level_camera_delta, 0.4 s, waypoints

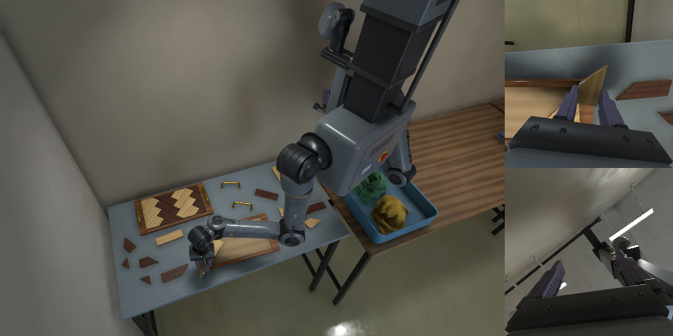R 370 748 1132, -21 -98 4, -69 12 -72, 94. L -155 1246 569, 0 100 0, -99 0 -12, 38. Camera 1305, 3 75 66, 100 -4 0

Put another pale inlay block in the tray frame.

L526501522500535499497
